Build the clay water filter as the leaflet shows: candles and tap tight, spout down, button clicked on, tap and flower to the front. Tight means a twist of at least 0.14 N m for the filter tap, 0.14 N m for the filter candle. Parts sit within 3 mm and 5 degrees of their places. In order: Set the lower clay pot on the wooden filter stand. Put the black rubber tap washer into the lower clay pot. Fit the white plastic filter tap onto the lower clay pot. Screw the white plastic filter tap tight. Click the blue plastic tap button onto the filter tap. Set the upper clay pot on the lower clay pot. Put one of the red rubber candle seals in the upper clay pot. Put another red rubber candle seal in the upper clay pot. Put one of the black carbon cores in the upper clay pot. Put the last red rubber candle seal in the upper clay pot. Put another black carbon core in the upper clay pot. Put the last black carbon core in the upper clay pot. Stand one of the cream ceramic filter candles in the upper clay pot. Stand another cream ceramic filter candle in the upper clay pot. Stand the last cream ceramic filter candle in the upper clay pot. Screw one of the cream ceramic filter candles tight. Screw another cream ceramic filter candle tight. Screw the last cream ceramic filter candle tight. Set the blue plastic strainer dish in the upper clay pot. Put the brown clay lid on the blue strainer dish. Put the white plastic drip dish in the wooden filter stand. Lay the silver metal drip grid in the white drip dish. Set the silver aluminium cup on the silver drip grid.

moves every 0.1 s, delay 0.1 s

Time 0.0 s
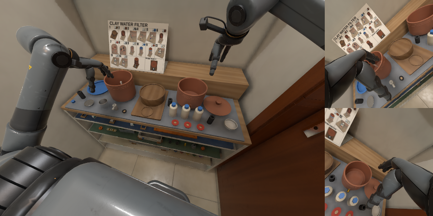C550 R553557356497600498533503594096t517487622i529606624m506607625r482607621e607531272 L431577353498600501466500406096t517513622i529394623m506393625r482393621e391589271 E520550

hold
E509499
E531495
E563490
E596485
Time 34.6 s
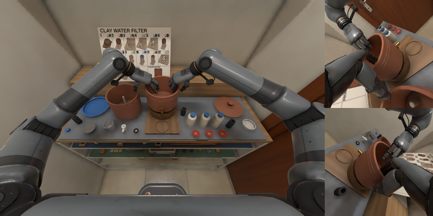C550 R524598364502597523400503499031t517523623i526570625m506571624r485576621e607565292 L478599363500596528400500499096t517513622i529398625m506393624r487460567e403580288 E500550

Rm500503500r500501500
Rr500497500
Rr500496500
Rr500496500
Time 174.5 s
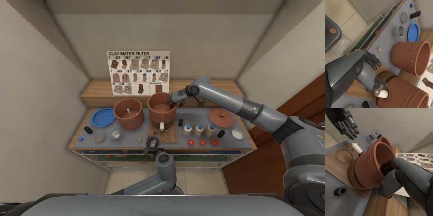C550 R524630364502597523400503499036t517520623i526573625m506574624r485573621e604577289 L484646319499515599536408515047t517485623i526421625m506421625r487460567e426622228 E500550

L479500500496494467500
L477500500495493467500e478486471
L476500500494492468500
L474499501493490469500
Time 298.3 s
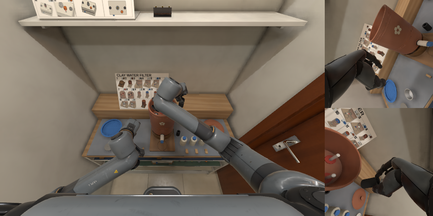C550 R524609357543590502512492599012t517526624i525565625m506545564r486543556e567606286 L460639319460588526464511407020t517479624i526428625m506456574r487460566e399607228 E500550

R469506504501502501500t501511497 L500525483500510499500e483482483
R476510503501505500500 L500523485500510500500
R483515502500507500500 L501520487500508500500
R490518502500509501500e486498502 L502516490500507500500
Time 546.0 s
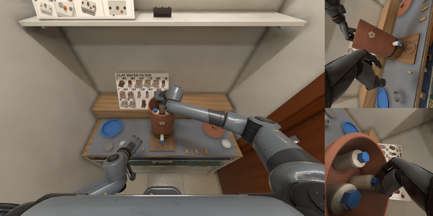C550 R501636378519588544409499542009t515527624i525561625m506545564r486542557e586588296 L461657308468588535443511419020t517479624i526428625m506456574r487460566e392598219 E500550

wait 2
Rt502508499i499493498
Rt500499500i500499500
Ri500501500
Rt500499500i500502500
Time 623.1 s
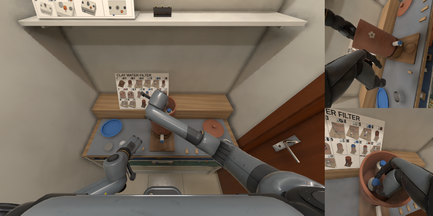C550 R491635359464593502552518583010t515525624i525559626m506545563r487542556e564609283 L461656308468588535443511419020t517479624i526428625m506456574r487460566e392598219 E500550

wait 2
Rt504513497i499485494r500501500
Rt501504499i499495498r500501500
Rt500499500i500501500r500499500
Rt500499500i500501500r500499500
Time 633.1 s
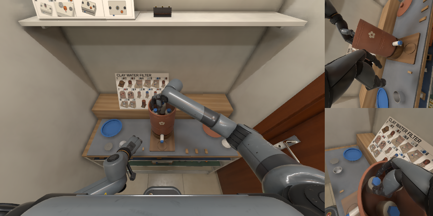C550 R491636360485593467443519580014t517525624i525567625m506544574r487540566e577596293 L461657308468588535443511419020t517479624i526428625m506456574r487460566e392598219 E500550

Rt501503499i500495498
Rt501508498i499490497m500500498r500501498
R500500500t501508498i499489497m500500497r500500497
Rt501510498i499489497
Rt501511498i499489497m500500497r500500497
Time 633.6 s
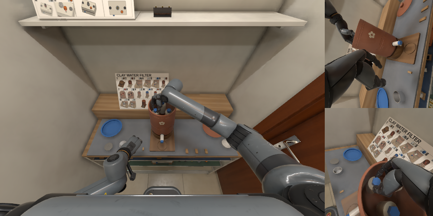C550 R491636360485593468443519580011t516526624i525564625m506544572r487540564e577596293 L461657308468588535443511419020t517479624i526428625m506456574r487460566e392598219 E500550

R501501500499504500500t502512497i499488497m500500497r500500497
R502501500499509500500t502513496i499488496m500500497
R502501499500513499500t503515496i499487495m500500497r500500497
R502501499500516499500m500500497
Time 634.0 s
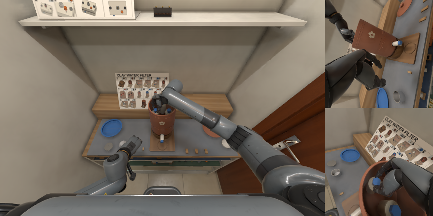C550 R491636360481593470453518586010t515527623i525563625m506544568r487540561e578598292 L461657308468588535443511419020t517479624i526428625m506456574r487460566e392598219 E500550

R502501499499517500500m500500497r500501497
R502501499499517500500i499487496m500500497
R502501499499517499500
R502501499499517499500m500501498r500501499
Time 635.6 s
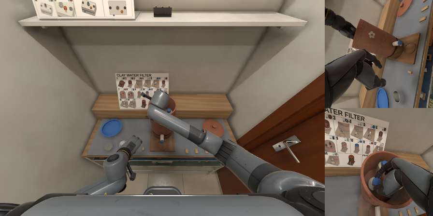C550 R491635359464593500549518585010t515527623i525561624m506545564r487542557e565609284 L461657308468588535443511419020t517479624i526428625m506456574r487460566e392598219 E500550

R500501500499505500500
Rt505515497r500501499
hold
hold
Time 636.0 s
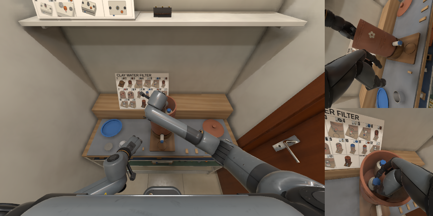C550 R491635359464593502553519583010t515527624i525561624m506545564r486543556e564609284 L461656308468588535443511419020t517479624i526428625m506456574r487460566e392598219 E500550

Rt502508498i499494498
Rt499500500i500499500r500499501
Rt499499500i500501500
Rt500498500i500502500
R500501500i500503500
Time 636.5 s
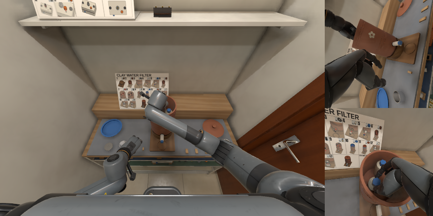C550 R491636359464593501553519583013t514524624i525563624m506545564r487542557e564609283 L461657308468588535443511419020t517479624i526428625m506456574r487460566e392598219 E500550

Rt500498499i500503500
Rt500497499i500504500
Rt500498500i500504500
R500500500t501500500m500499503r500499502
Rt502501500i500502500m500500506r500499505
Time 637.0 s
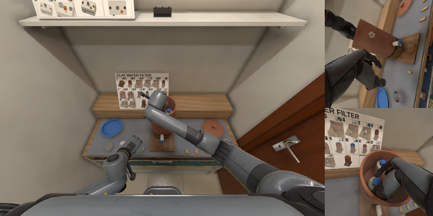C550 R491636359464593501553519583017t514522623i525568624m506545564r487542558e564609283 L461656308468588535443511419020t517479624i526428625m506456574r487460566e392598219 E500550

R500500500500497500500t502501500m500500506r500499505
R500500501500493500500m500500506r500499506
R500500501500489500500m500500505r500500505
R500500501500485500500m500499504r500500504
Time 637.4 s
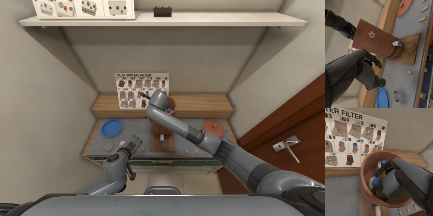C550 R491636359464593498544519588017t516523623i525568624m506544572r487540565e566608284 L461656308468588535443511419020t517479624i526428625m506456574r487460566e392598219 E500550

R500499502500482501500
R500499502500482501500m500500502e515494504
R500500502500482500500m500500501
R500500501500482500500
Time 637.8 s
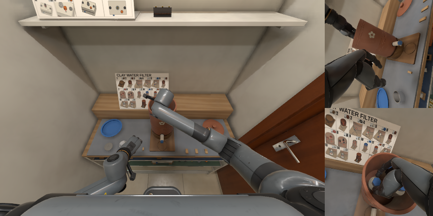C550 R491636359466593488519519596017t516523623i525569624m506544575r487540567e571606285 L461656308468588535443511419020t517479624i526428625m506456574r487460566e392598219 E500550

R500499501500482500500
R500500502500482500500
R500500502500482501500
R500499502500483501500t501501500
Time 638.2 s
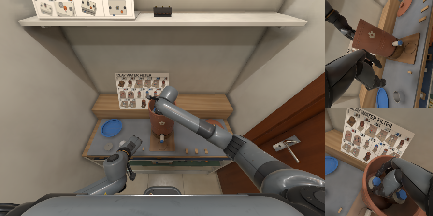C550 R491636359471593479491519598017t516523623i525569624m506544575r487540567e576603287 L461656308468588535443511419020t517479624i526428625m506456574r487460566e392598219 E500550

R499499502500483500500i500501501
R499500501500482500500
R499500501500482500500t500501500
R499499501500482500500
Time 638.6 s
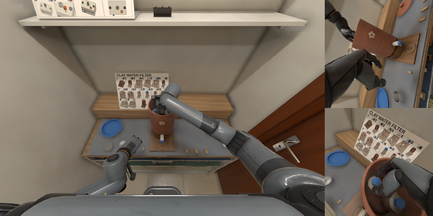C550 R491636360478593472465519592017t517523623i526570625m506544575r487540567e577600290 L461656308468588535443511419020t517479624i526428625m506456574r487460566e392598219 E500550

R499500501500484500500
R499500501500488500500
R500500501500493500500
R500499500
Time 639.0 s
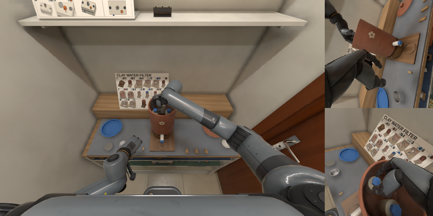C550 R491636360484593468448519583016t517524623i526570625m506544575r487540567e577597293 L461656308468588535443511419020t517479624i526428625m506456574r487460566e392598219 E500550

hold
Rt500502500i500495499
Rt500504500i499493499
hold
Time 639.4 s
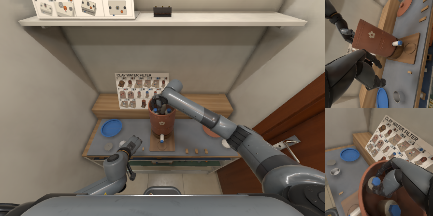C550 R491636360484593468448519583013t517525623i525566625m506544575r487540567e577597293 L461656308468588535443511419020t517479624i526428625m506456574r487460566e392598219 E500550

Rt500499500i500496500
Ri500496500
Ri500495500
Ri499494500
R501501499499504500500i499493499
R501501498499509500500i499492499e503502497
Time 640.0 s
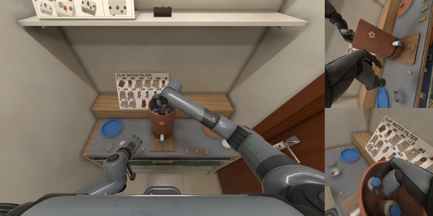C550 R491635360482593469450519585013t517523623i525562626m506544575r487540567e577597292 L461656308468588535443511419020t517479624i526428625m506456574r487460566e392598219 E500550

R502501498500514500500i499491499
R503501498500517500500i499491499
R502502497500518500500t500505499i499493497
R502502497500519499500t501511498i499488495m500500498r500500498
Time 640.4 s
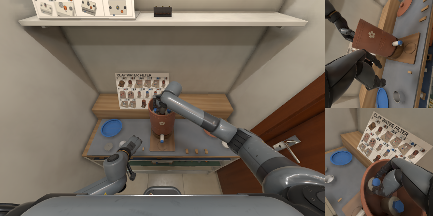C550 R491635360475593474471518594012t516523623i525560627m506544575r487540567e578600289 L461656308468588535443511419020t517479624i526428625m506456574r487460566e392598219 E500550

R502502497499518499500t502516497i499483493m500500497r500500497
R502502497499518500500i498482493
R502502497499519500500t503515497i499481493m500500497r500500497
R502502497499519499500m500500497r500500497
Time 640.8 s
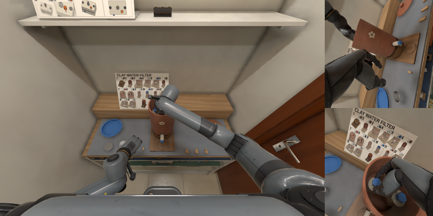C550 R491635360469593482499519598010t515525623i525560626m506544572r487540563e575604287 L461656308468588535443511419020t517479624i526428625m506456574r487460566e392598219 E500550

R501502497499518499500m500500497
R501502497499518500500m500500497r500500497
R501502497499518500500
R501502497499518499500m500500497r500501497
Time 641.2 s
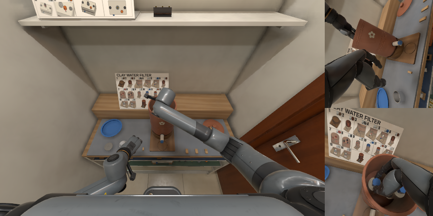C550 R491635359465593491525519595010t515525623i525560626m506544568r487541560e571607284 L461656308468588535443511419020t517479624i526428625m506456574r487460566e392598219 E500550

R500502497499518499500e488503499
R500503497499518500500m500500497r500501498e488503499
R500502497499515500500e489503499
R500502497499510500500
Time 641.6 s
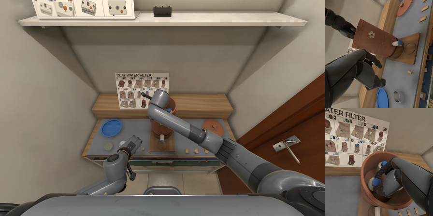C550 R491635359464593500548519585010t515525623i525560626m506544565r487542557e566608284 L461656308468588535443511419020t517479624i526428625m506456574r487460566e392598219 E500550

R500502498499506500500t504515497m500501498r500501499
hold
hold
Rt503511498i499486495
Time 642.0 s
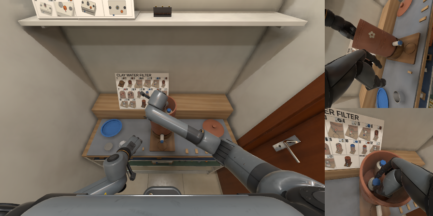C550 R491635359464593502553519583011t516525624i525560626m506545563r486543557e564608284 L461656308468588535443511419020t517479624i526428625m506456574r487460566e392598219 E500550

Rt501504499i500495498
Rt500499500i500501500m500500501
Rt500499500i500501500
Rt500498500i500502500
Rt500497500i500502500
Rt500495500i501506500m500499502r500499502
Rt501496500i501510499m500499505r500499505
Rt501499500i501510498m500499507r500498506
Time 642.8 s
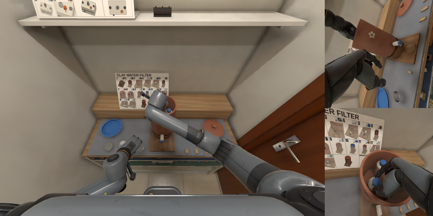C550 R491636359464593501553519583018t515521624i525565626m506544565r487542558e564608284 L461656308468588535443511419020t517479624i526428625m506456574r487460566e392598219 E500550

Rt501502500i500505499m500499507r500498506
R500500500500499500500t501503500i500499500m500500506r500499505
R500500501500495500500r500500504
R500500501500491500500i500497500
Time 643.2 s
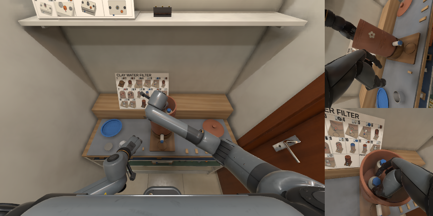C550 R491636358464593500551520583019t517522624i526571625m506543573r487540565e565608284 L461656308468588535443511419020t517479624i526428625m506456574r487460566e392598219 E500550

R500499501500487500500t500501500
R500499502500484500500m500500501
R500499502501483500500
R501500502500483500500
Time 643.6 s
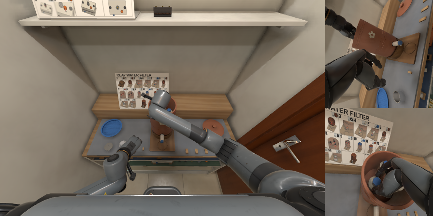C550 R491636359465593493533519592017t517523624i526569625m506544575r487540567e570607285 L461656308468588535443511419020t517479624i526428625m506456574r487460566e392598219 E500550

R500500502500482500500
R500499502500482500500e513492505
R499500501500483501500e512492505
R500500501500483501500
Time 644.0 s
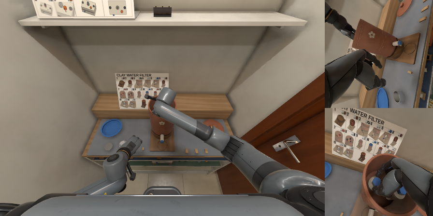C550 R491636359468593484507519598017t517523624i526569625m506544575r487540567e575604287 L461656308468588535443511419020t517479624i526428625m506456574r487460566e392598219 E500550

R500499502500483500500
R499499502500483500500
R499500501500483500500t500501500
R499500501500482500500
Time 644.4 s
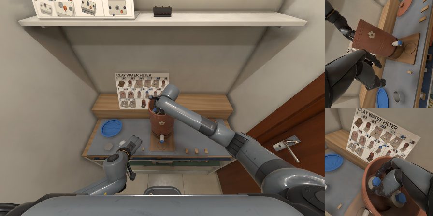C550 R491636359474593476481519596017t517523624i526569625m506544575r487540567e577601289 L461656308468588535443511419020t517479624i526428625m506456574r487460566e392598219 E500550

R499500502500482501500
R499500502500483501500
R499500501500483500500
R499499500500484500500
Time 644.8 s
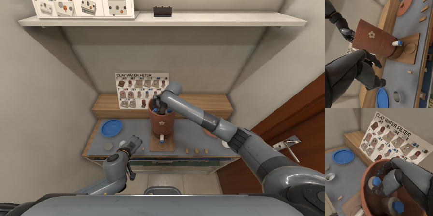C550 R491636360481593470455519587016t517523624i526569625m506544575r487540567e578597292 L461656308468588535443511419020t517479624i526428625m506456574r487460566e392598219 E500550

R499499501500487500500
R499500501500490500500
hold
hold
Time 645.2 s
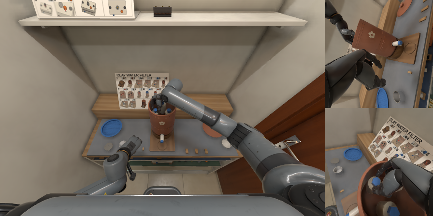C550 R491636360487593467440519578016t517523624i526569625m506544575r487540567e577595294 L461656308468588535443511419020t517479624i526428625m506456574r487460566e392598219 E500550

hold
Rt500505500i500496500
hold
Rt500505500i500496500
Rt500499500i499495500
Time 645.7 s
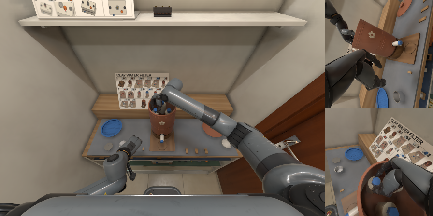C550 R491636360487593467440519578012t517526624i525566625m506544575r487540567e577595294 L461656308468588535443511419020t517479624i526428625m506456574r487460566e392598219 E500550

R500500500
Ri499494500
Ri499493500
Ri499493499
R501501499500502500500i499491499
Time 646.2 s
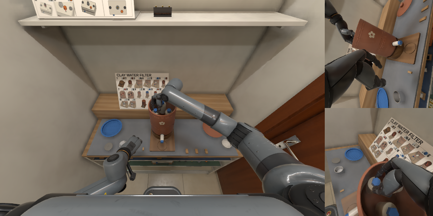C550 R491635360486593467440519578013t516523624i525563626m506544575r487540567e577595294 L461656308468588535443511419020t517479624i526428625m506456574r487460566e392598219 E500550

R501501498499506500500i499490499
R502501498499511500500i499490499
R502501498500515499500t501505499i499491497
R503502497500517499500t501511498i499488495m500500498r500500499
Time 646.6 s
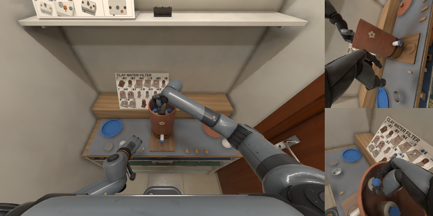C550 R491635360482593469450519585012t516523624i525560627m506544575r487540567e578597292 L461656308468588535443511419020t517479624i526428625m506456574r487460566e392598219 E500550

R503502497500518500500t502517496i499483493m500500497r500500497
R503502497499518500500t503518496i499480492
R503502498499517499500i498480492m500500497r500500497
R502502498499517499500m500500497r500500497e497505496
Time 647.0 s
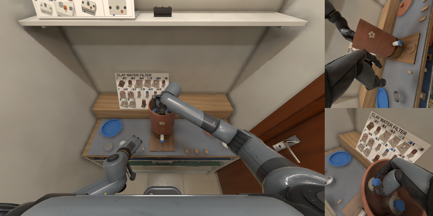C550 R491635360474593475474519595010t515526624i525560626m506544572r487540564e577601289 L461656308468588535443511419020t517479624i526428625m506456574r487460566e392598219 E500550

R502502497499518499500m500500497
R502502497499518499500m500500497r500500497
R502502497499518499500
R502502497499518499500m500500497r500500497
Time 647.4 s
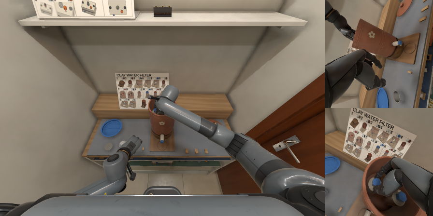C550 R491635359468593482500519598010t515525624i525560626m506544568r487541560e575604287 L461656308468588535443511419020t517479624i526428625m506456574r487460566e392598219 E500550

R501503497499518499500
R501503496499518500500t505516496i498480492m500500497r500501498
R501503496499518500500
R501503496499517499500
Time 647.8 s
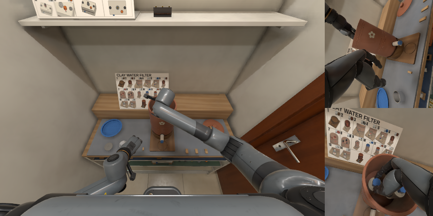C550 R491635359464593492527518595010t515525624i525560626m506544565r487541558e570607285 L461656308468588535443511419020t517479624i526428625m506456574r487460566e392598219 E500550

R500502496499517499500m500501498r500501499
R500502497498516500500e488502500
R500503497498512500500e491500501
R499502497499508499500
